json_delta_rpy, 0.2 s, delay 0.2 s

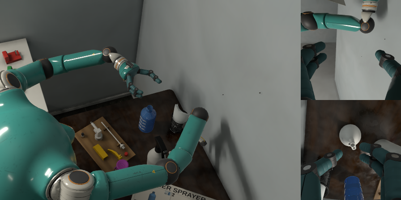R 614 -214 802, -8 1 -100, -99 -12 8, 31, tips 0 -24 146, 12 24 147, -12 24 147. L 539 -5 1063, 13 -99 3, 99 13 -9, 92, tips 0 55 146, 12 -54 147, -12 -54 147. Base. Camera -138 -643 2300, 42 39 -82, 78 -62 11

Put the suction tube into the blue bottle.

{"right": {"grip": 0.25}}
